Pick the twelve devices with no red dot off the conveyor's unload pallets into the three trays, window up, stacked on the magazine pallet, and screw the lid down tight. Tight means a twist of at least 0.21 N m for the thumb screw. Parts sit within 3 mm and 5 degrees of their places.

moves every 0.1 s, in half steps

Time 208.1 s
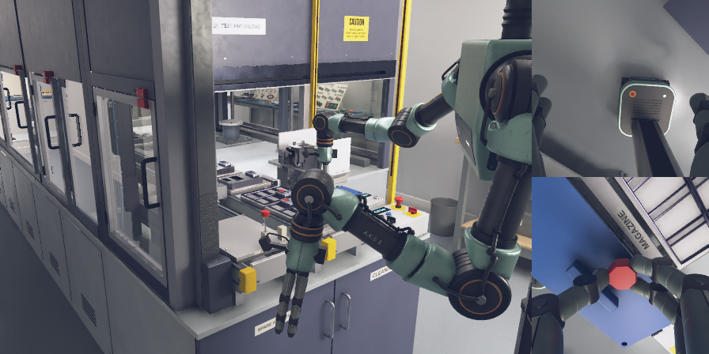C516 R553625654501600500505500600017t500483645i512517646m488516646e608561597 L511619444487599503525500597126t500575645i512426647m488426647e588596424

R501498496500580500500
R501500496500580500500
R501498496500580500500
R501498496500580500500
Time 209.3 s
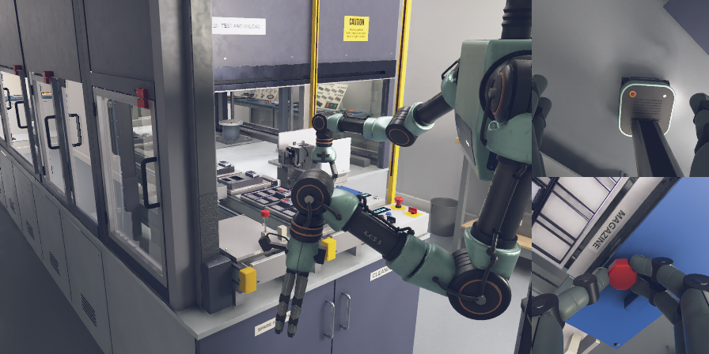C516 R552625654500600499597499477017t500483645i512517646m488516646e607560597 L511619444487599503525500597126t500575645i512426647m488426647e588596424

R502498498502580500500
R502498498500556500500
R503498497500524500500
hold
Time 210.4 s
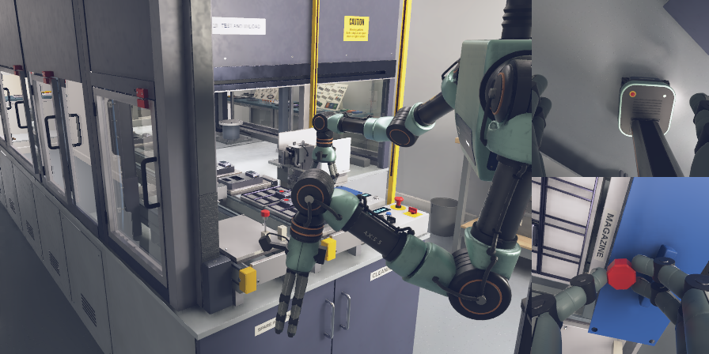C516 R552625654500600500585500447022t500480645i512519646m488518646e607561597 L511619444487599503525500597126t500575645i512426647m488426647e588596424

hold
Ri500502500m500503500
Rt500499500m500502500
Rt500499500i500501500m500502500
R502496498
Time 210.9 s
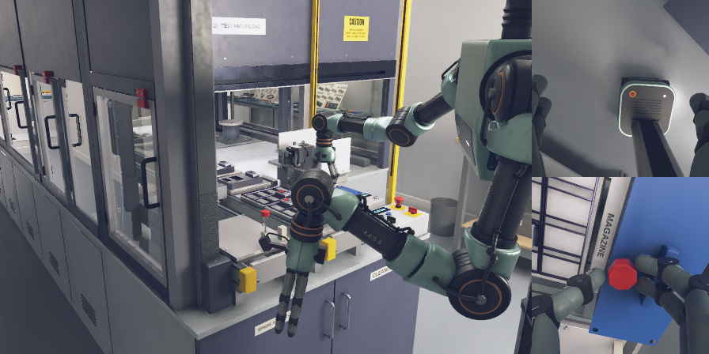C516 R552625654500600500585500447028t500477645i512522646m488522646e607561597 L511619444487599503525500597126t500575645i512426647m488426647e588596424

R502496498500470500500t500499500
R502498498500428500500
R501498496500400500500
R501496494500394502500
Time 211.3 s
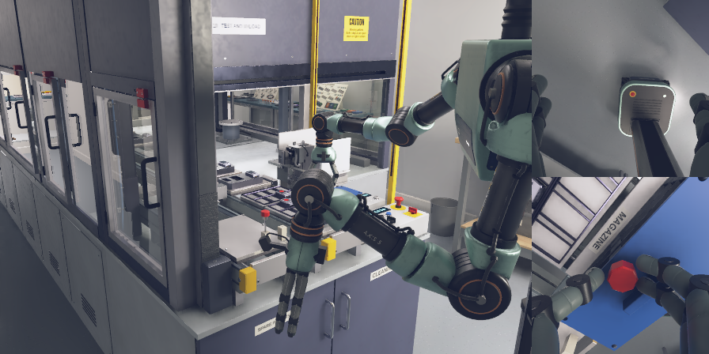C516 R552625655500600500600500498029t500476645i512522646m488523646e606560597 L511619444487599503525500597126t500575645i512426647m488426647e588596424

R501496494500392502500
R503496497500392500500
R503496497500392500500
R503498495500394500500
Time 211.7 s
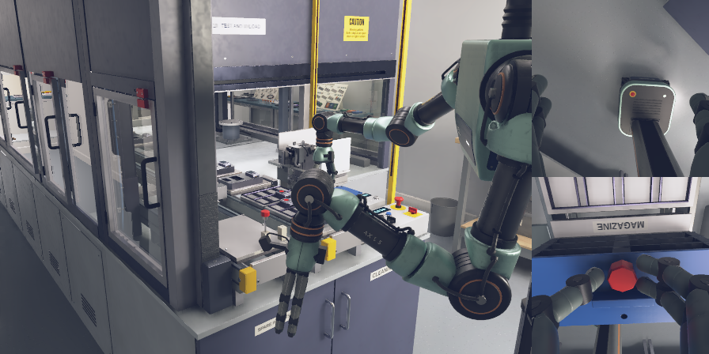C516 R552625654500600500573500569029t500476645i512522646m488523646e607561597 L511619444487599503525500597126t500575645i512426647m488426647e588596424

R503498495500392500500
R503496497500392500500
R505496497500392500500
R505496497500392500500
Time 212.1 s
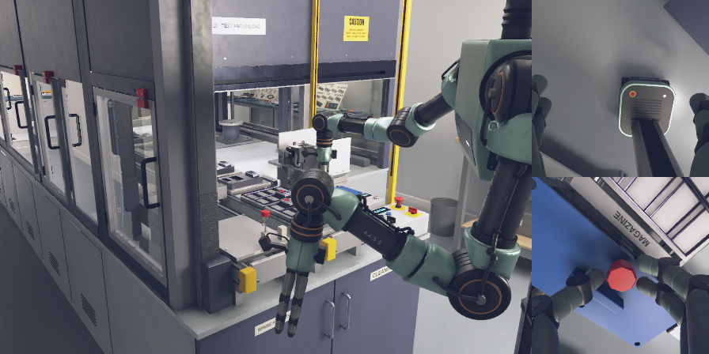C516 R553625654501600500502500600029t500476645i512522646m488523646e607561597 L511619444487599503525500597126t500575645i512426647m488426647e588596424

R505498497500392502500
R503498497500392502500
R502496498500392500500
R502496498500394500500
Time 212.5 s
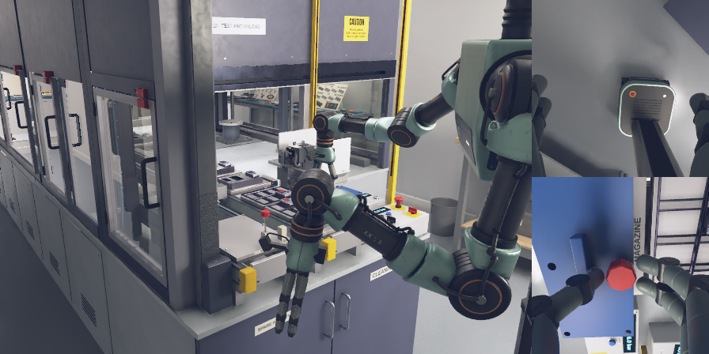C516 R553625654500600500431500572029t500476645i512522646m488523646e608561597 L511619444487599503525500597126t500575645i512426647m488426647e588596424

R502496498500392500500
R502498498500394500500
R502496498500390500500
R502496498500394500500
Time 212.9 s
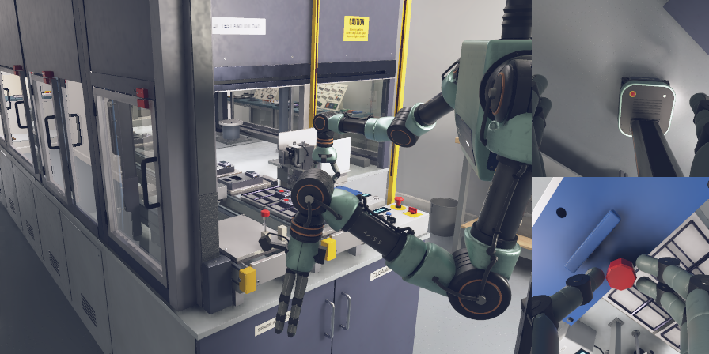C516 R553625655500600500400500502029t500476645i512522646m488523646e608561597 L511619444487599503525500597126t500575645i512426647m488426647e588596424

R502496498500394500500
R502498498500392502500
R500498498500390502500
R500496498500390500500
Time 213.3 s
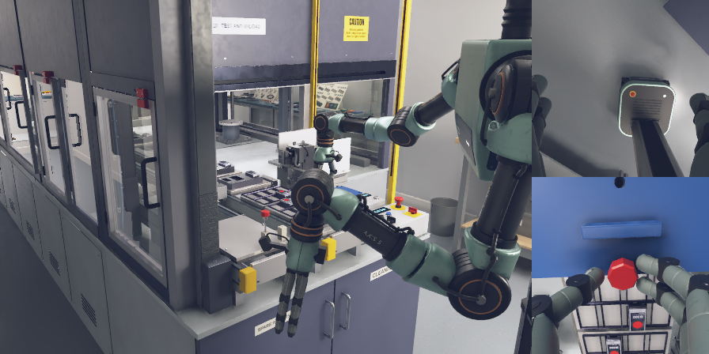C516 R553625655500600500428499431029t500476645i512523646m488523646e608561597 L511619444487599503525500597126t500575645i512426647m488426647e588596424

R500496498502394500500
R501496496502392500500
R501496496500392500500
R501498496500390500500
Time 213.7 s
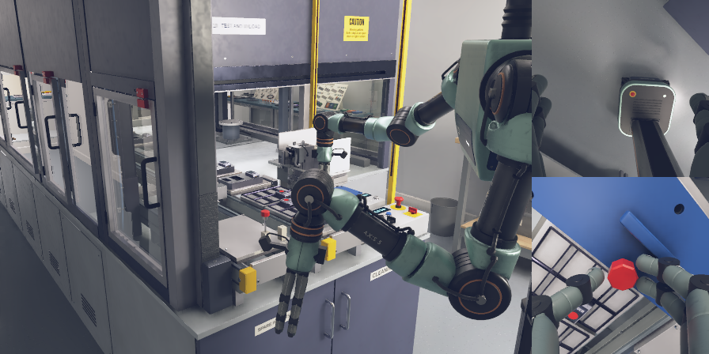C516 R553625655500600500498500400029t500476645i512522646m488523646e607561597 L511619444487599503525500597126t500575645i512426647m488426647e588596424

R500498498500392500500
R500496498500394500500
R501496496500424500500
R501498496500464500500
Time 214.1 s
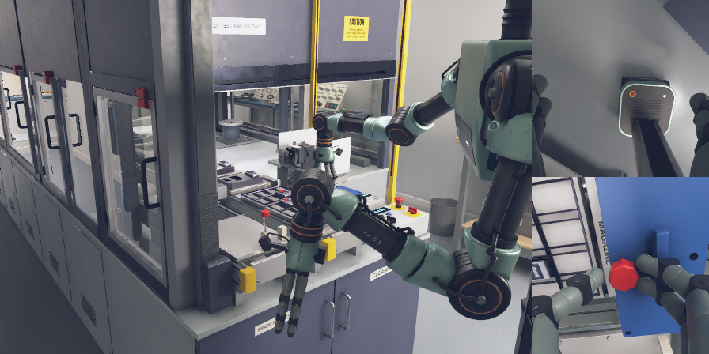C516 R552625655500600499557499418029t500476645i512522646m488523646e607560597 L511619444487599503525500597126t500575645i512426647m488426647e588596424

hold
hold
R503494495t500501500i500499500m500499500
Rt500505500i500495500m500495500
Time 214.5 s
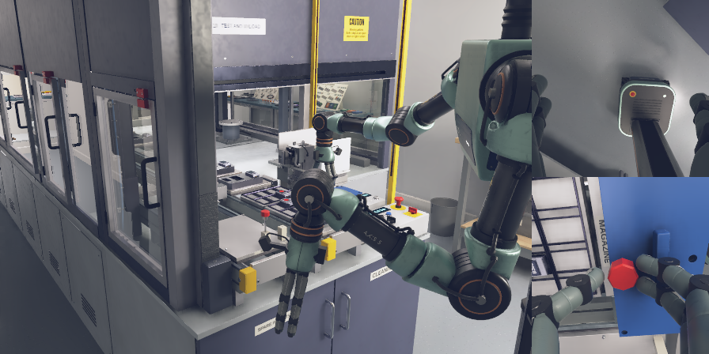C516 R552625655500600499558499419028t500477645i512522646m488522646e607560597 L511619444487599503525500597126t500575645i512426647m488426647e588596424

R503494495
R503496497502508500500t500505500i500495500m500495500
R503496497502544500500t500499500i500495500m500495500
R505496497500584500500t500503499i500498499m500498499
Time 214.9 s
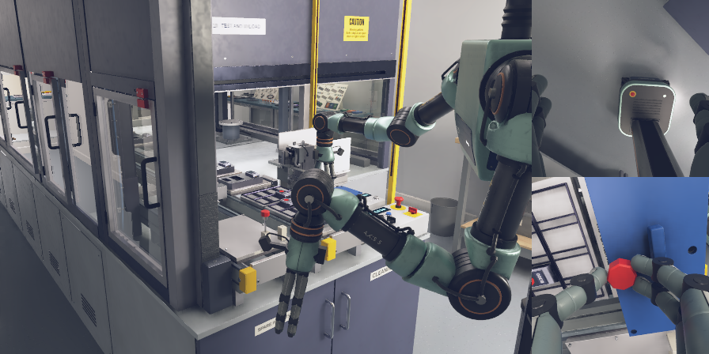C516 R553625655500600500539500408021t500479646i512517647m488518647e608561597 L511619444487599503525500597126t500575645i512426647m488426647e588596424

R505496497500604500500t500509497i500495498m500494498
R502496498500606500500t500516494i500492497m500490496
R503498497500608500500t500516494i500491497m500488496
R503496497500610500500t500516494i500489496m500487495
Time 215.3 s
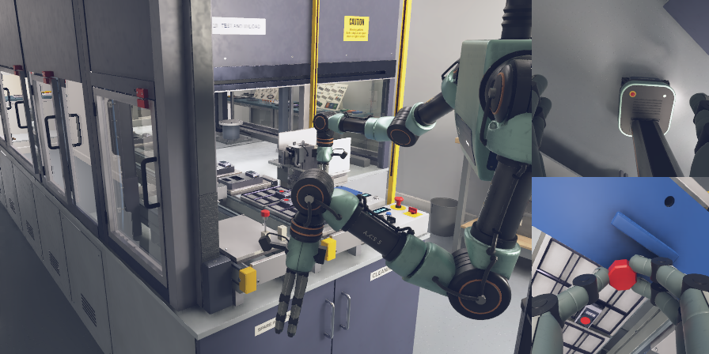C516 R553625655500600500463500407017t500482645i512516646m488517646e608561597 L511619444487599503525500597126t500575645i512426647m488426647e588596424

R503496495500610500500t500515494
R503496495502608500500
R503496495502608500500
R503496495500608500500
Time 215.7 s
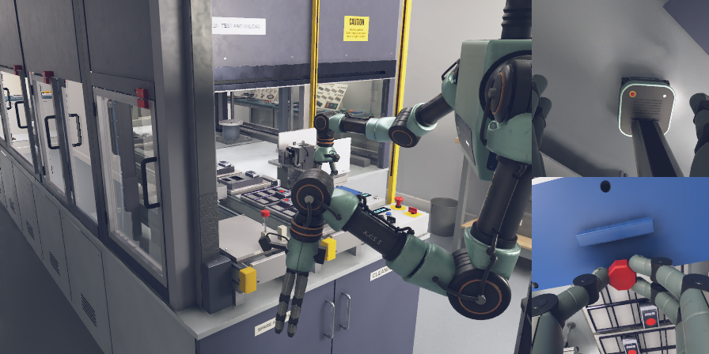C516 R553625654500600500408500460017t500483645i512516646m488517646e609561597 L511619444487599503525500597126t500575645i512426647m488426647e588596424

R501496496500610500500
R501496496500608500500
R501496494500608500500
R501496496500610500500
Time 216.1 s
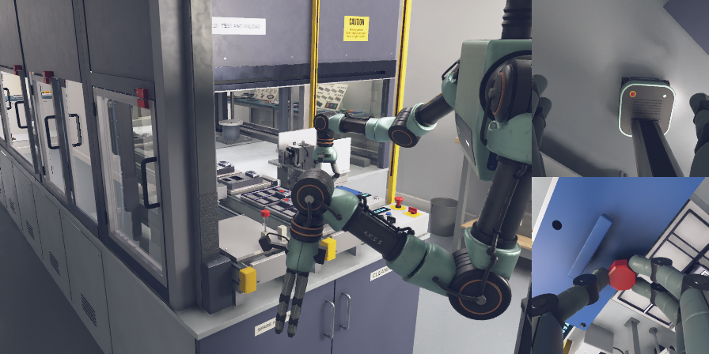C516 R553625654500600500407500537017t500483645i512516646m488517646e609561597 L511619444487599503525500597126t500575645i512426647m488426647e588596424

R501496496500610500500
R501496496502608500500
R501496496502610500500
R501496496500608500500
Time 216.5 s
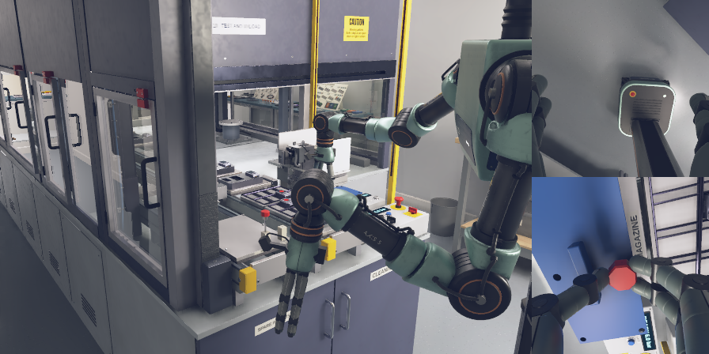C516 R553625654500600500461500592017t500483645i512516646m488517646e609561597 L511619444487599503525500597126t500575645i512426647m488426647e588596424

R501496496500608500500
R501496496500608500500
R503496497500608500500
R503496497500610500500
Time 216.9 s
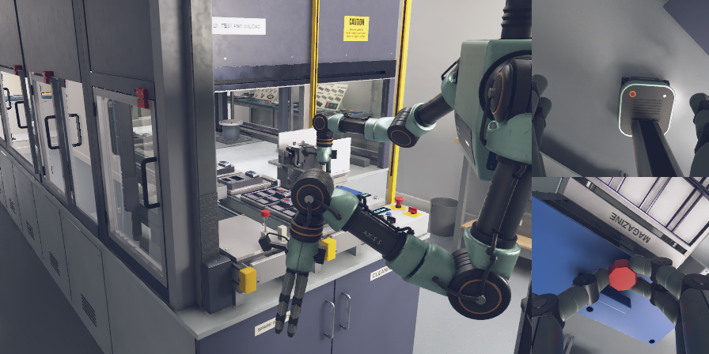C516 R552625654500600500538500592017t500483645i512516646m488517646e608561597 L511619444487599503525500597126t500575645i512426647m488426647e588596424

R503498497500610500500
R503498497500606500500
R503496497500608500500
R503496497500608500500
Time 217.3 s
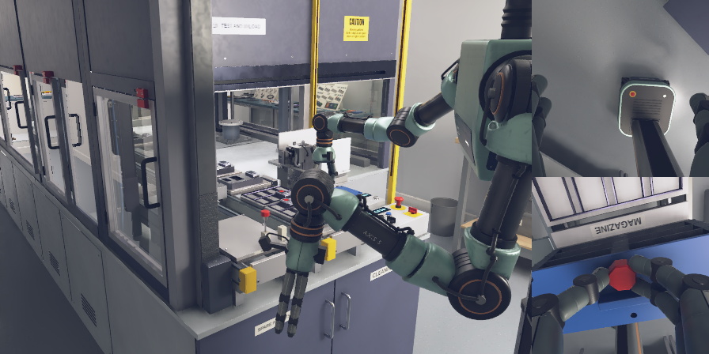C516 R552625654500600500592500538017t500483645i512516646m488517646e608561597 L511619444487599503525500597126t500575645i512426647m488426647e588596424

R503498497500610500500
R503496497500608500500
R503496497500608500500
R503498497500600500500
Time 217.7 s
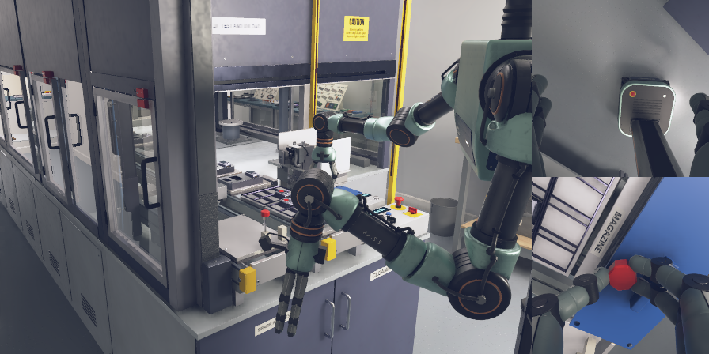C516 R552625655500600500592500462017t500483645i512516646m488517646e607561597 L511619444487599503525500597126t500575645i512426647m488426647e588596424

R503496497500564500500
R501496494500526500500
hold
hold
Rt500511496i500492498m500490497
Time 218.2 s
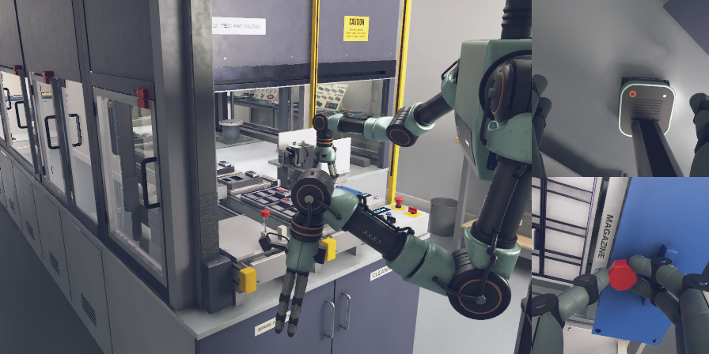C516 R552625655500600500583500444018t500482645i512516646m488517646e607561597 L511619444487599503525500597126t500575645i512426647m488426647e588596424

Rt500504499i500497499m500497499
Rt500499500i500501500m500501500
Rt500498500i500502500m500502500
R501498496t500497500i500503500m500503500
Ri500503500m500503500
Ri500503500
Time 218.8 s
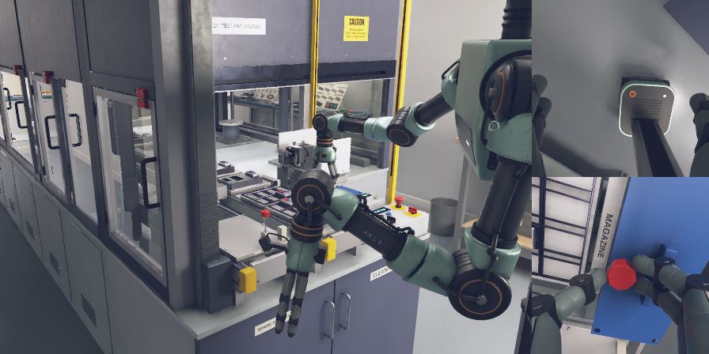C516 R552625654500600499583500444024t500479645i512519646m488520646e607561597 L511619444487599503525500597126t500575645i512426647m488426647e588596424

hold
hold
Rt500499500i500501500m500501500
R503496497500492500500t500498500i500501500
R503496497500456500500m500501500
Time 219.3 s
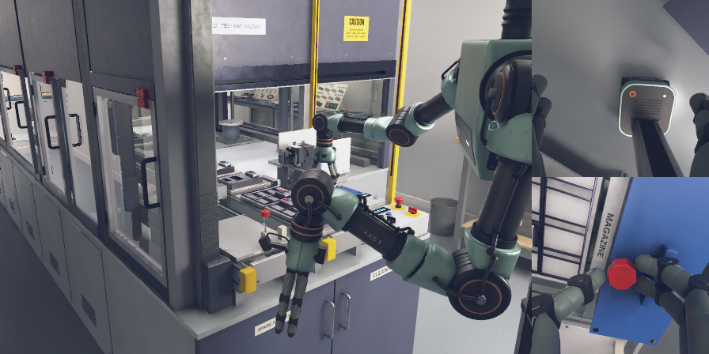C516 R552625654500600499586500449028t500477646i512522646m488522646e607561597 L511619444487599503525500597126t500575645i512426647m488426647e588596424

R501496496500416500500i500501500m500501500
R501496494502398500500
R501496494502394500500
R503498495500392500500
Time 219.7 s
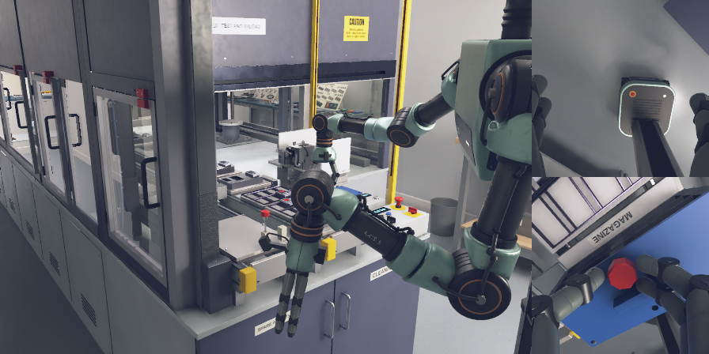C516 R552625654500600500598500521029t500476646i512522646m488522646e608561597 L511619444487599503525500597126t500575645i512426647m488426647e588596424

R503498497500390500500
R503498497500392500500
R503496497500390500500
R503496495500392500500
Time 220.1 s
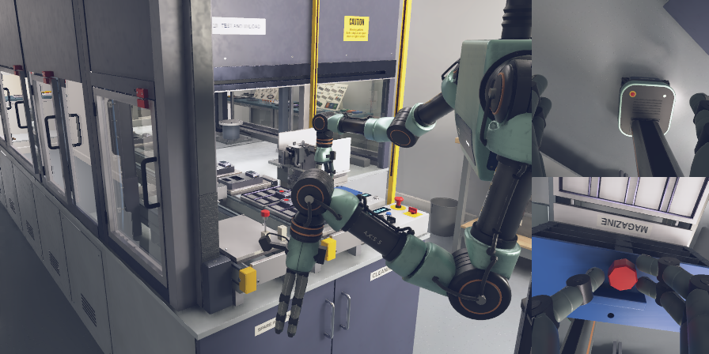C516 R552625654500600500554500584029t500476646i512522646m488522646e608561597 L511619444487599503525500597126t500575645i512426647m488426647e588596424

R505496495500392500500
R505496497500390500500
R505496497500390500500
R503498497500390500500
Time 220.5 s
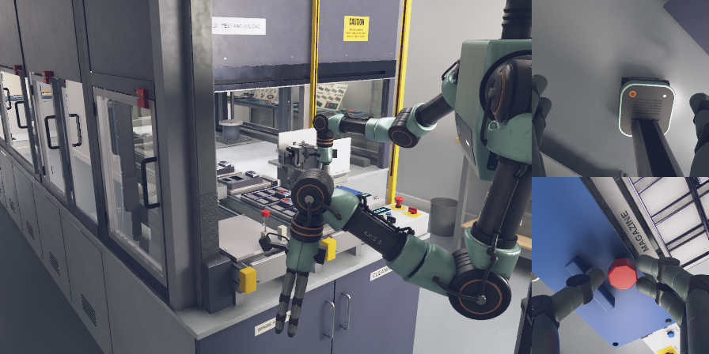C516 R553625654500600500478500598029t500476646i512522646m488522646e609561597 L511619444487599503525500597126t500575645i512426647m488426647e588596424

R503498497500394500500
R502496498500390500500
R502496498500392500500
R502496498500392500500
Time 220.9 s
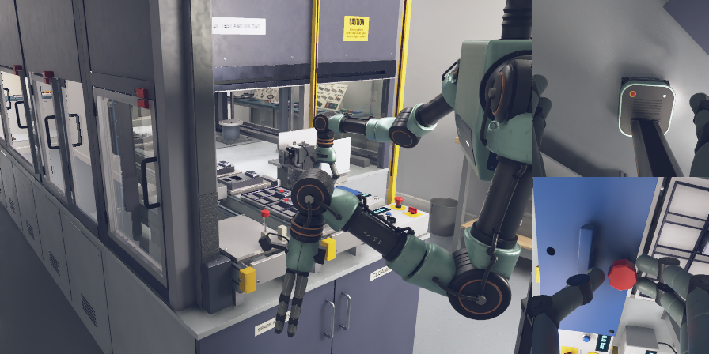C516 R553625654500600500415500553029t500476645i512522646m488522646e609561597 L511619444487599503525500597126t500575645i512426647m488426647e588596424

R502496498500390500500
R502498498500392500500
R502498498500390500500
R502496498500394500500
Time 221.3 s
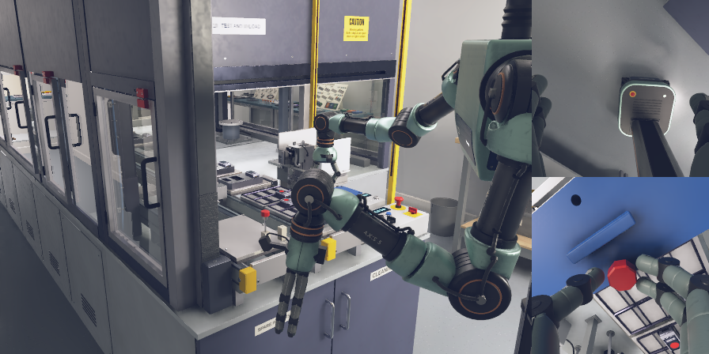C516 R553625654500600500403500477029t500476645i512522646m488522646e609561597 L511619444487599503525500597126t500575645i512426647m488426647e588596424

R502496498500392500500
R500496498500392500500
R500498498500390500500
R500498498500394500500
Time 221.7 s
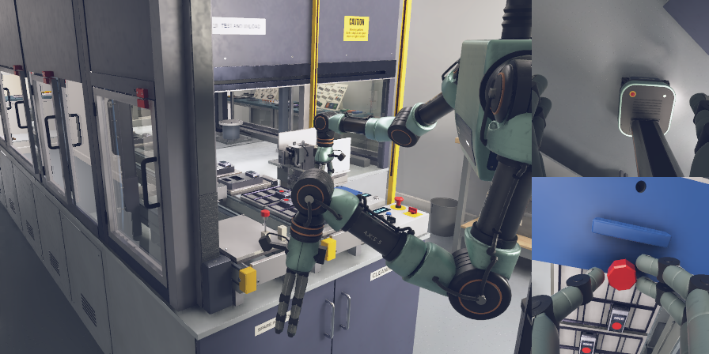C516 R553625655500600500448500415029t500476645i512522646m488522646e608561597 L511619444487599503525500597126t500575645i512426647m488426647e588596424

R500498498500390500500
R501496496500392500500
R501496496500390500500
R501496496500390500500
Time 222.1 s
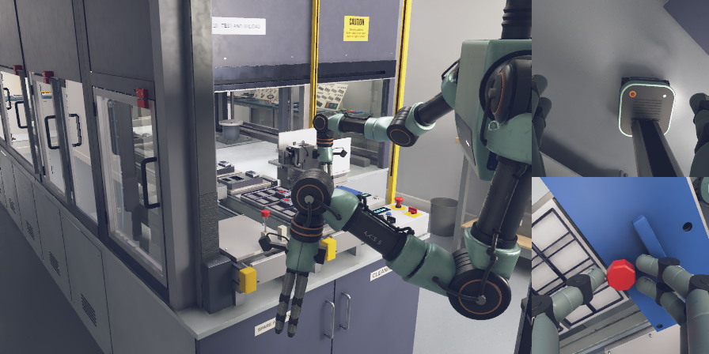C516 R553625655500600499524499403029t500476645i512522646m488522646e608561597 L511619444487599503525500597126t500575645i512426647m488426647e588596424

R499496496500398500500
R501496496500436500500
R500496498502476500500
hold
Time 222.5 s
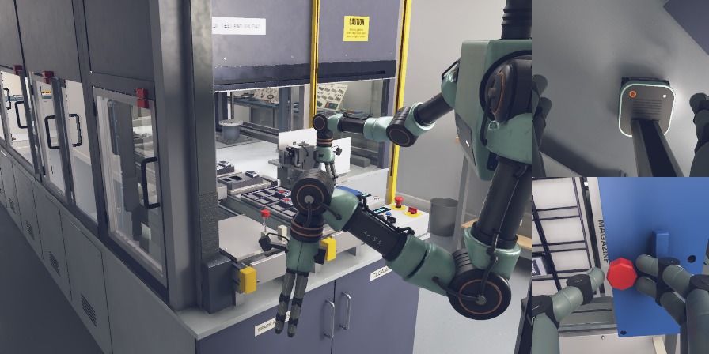C516 R552625655500600500559500419029t500476645i512522646m488522646e607561597 L511619444487599503525500597126t500575645i512426647m488426647e588596424

hold
R503498497t500504500i500497500m500496500
Rt500505500i500496500m500495500
Rt500505500i500496500
Rt500501500i500496500m500495500
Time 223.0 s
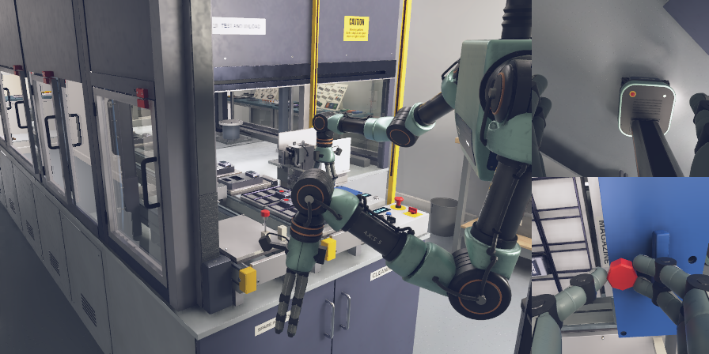C516 R552625655500600500559500419022t500480646i512519646m488519647e607561597 L511619444487599503525500597126t500575645i512426647m488426647e588596424

R503496497t500499500i500496500m500498500
Rt500503499i500499500
Rt500511496i500495498m500494498
Rt500517494i500491497m500490496
R503496497500508500500t500518493i500489496m500488495
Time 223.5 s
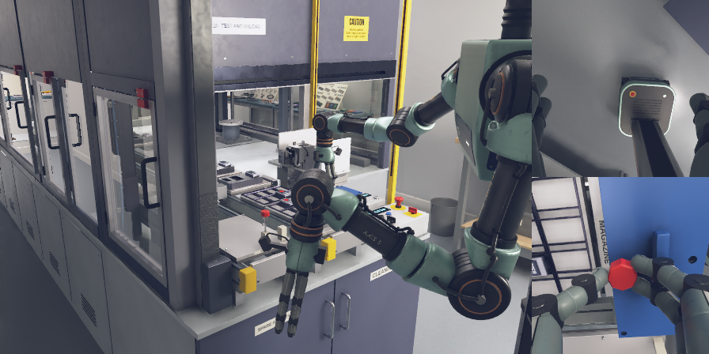C516 R552625655500600500558500419019t500481645i512518646m488517646e607561597 L511619444487599503525500597126t500575645i512426647m488426647e588596424

R503496497500544500500i500489496
R505496497500584502500m500488496
R505496497500604502500i500489496
R505496497500606500500
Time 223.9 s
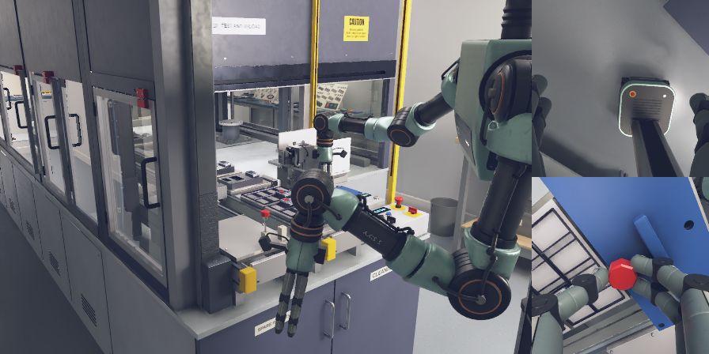C516 R553625655499600500503500400018t500482645i512517646m488517646e608561597 L511619444487599503525500597126t500575645i512426647m488426647e588596424

R503496495500608500500
R503496495500608500500
R503496495500608500500
R503496495500608500500
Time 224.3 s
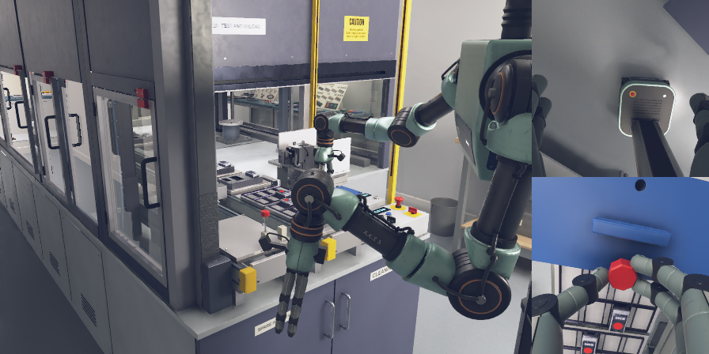C516 R553625655500600500431500427018t500482645i512517646m488517646e608561597 L511619444487599503525500597126t500575645i512426647m488426647e588596424

R503496495500606500500
R503496495500608500500
R503496495500610500500
R503496495500608500500
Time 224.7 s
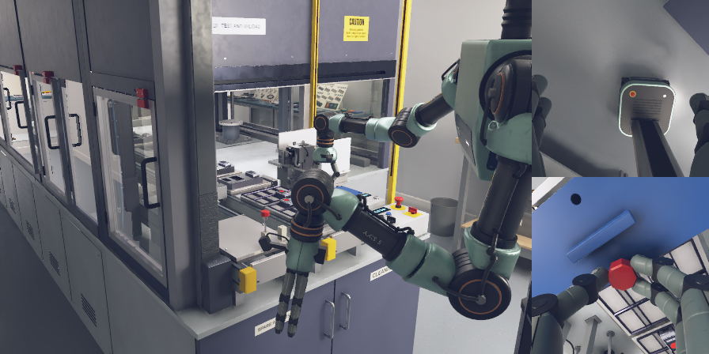C516 R553625654500600500400500498018t500482645i512517646m488517647e609561597 L511619444487599503525500597126t500575645i512426647m488426647e588596424

R501496494500610500500
R501496494500608500500
R501496494500608500500
R501496494500606500500
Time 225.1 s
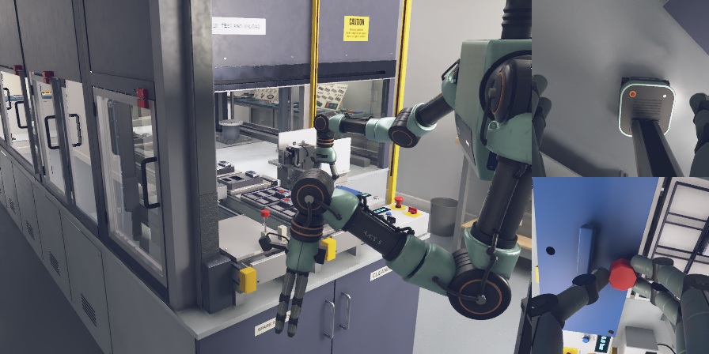C516 R553625654500600500427500569018t500482645i512517646m488517647e609561597 L511619444487599503525500597126t500575645i512426647m488426647e588596424

R501496494500610500500
R501496496500610500500
R501496496500610500500
R501496496500608500500
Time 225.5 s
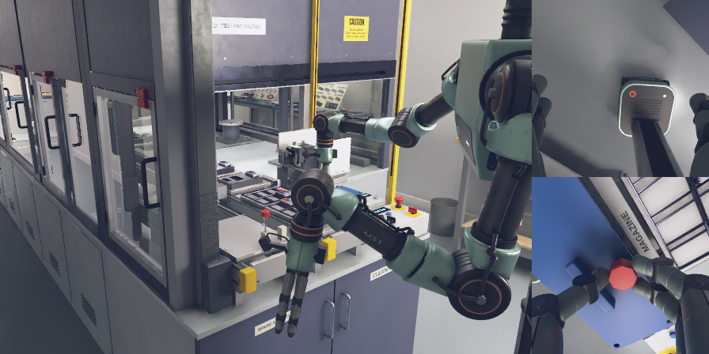C516 R553626654500600500498500600018t500482645i512517646m488517647e608561597 L511619444487599503525500597126t500575645i512426647m488426647e588596424

R501496496500608500500
R501496496500610500500
R501496496500608500500
R500498498500606500500
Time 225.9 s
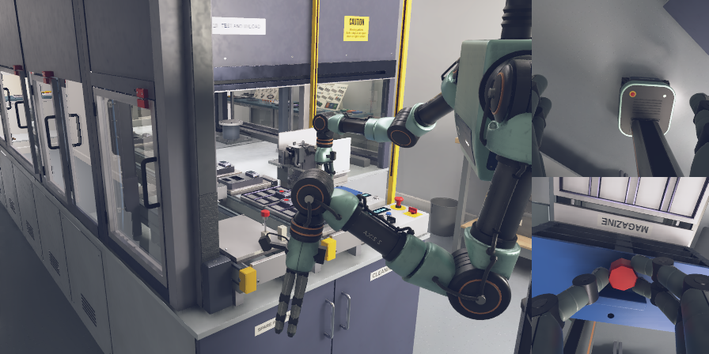C516 R552626654500600500569500572018t500482645i512517646m488517647e608561597 L511619444487599503525500597126t500575645i512426647m488426647e588596424

R500498498500608500500
R502496498500610498500
R502496498500608500500
R502498498500606500500
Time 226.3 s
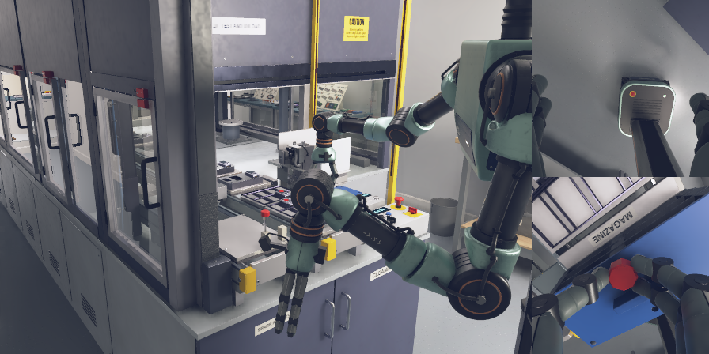C516 R552626654500600499600500502018t500482645i512517646m488517647e607561597 L511619444487599503525500597126t500575645i512426647m488426647e588596424

R503498497500608500500
R503496497500602500500
R503496497500566500500
hold
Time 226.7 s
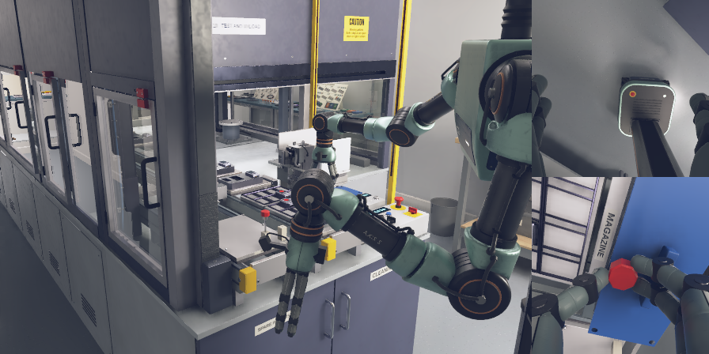C516 R552626655500600499584500446018t500482645i512517646m488517647e607561597 L511619445487599503525500597126t500575645i512426647m488426647e588596424

hold
Rt500515494m500487495
Rt500512496i500491497m500490497
Rt500504499i500497499m500497499
Rt500499500i500501500m500501500
R503498497t500498500i500502500m500502500
Rt500497500i500504500m500504500
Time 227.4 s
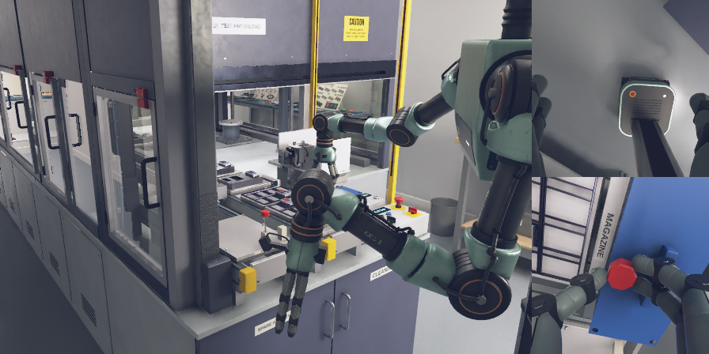C516 R552626654500600499585500447023t500479646i512519646m488519647e607561597 L511619444487599503525500597126t500575645i512426647m488426647e588596424

hold
Rt500498499
Rm500502500
R501496496502494500500t500499500i500501500
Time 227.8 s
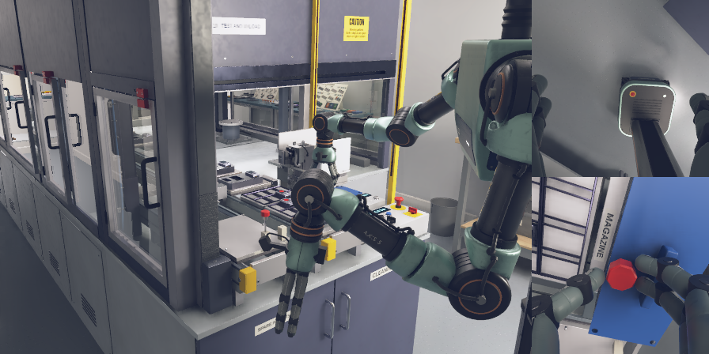C516 R552626654500600499585500447028t500477645i512522646m488522647e607561597 L511619444487599503525500597126t500575645i512426647m488426647e588596424

R501496496502458500500
R503496497500418500500
R503496497500396500500
R501496494500392500500
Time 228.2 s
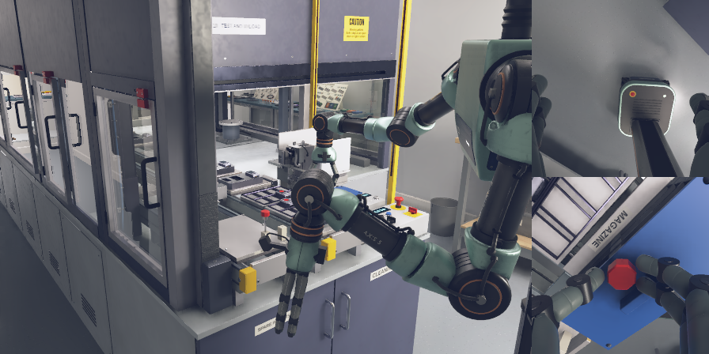C516 R552626654500600500600500503029t500476646i512522646m488523647e607561597 L511619444487599503525500597126t500575645i512426647m488426647e588596424

R501498494500392500500
R503498495500392500500
R503496497500394500500
R505496497500392500500
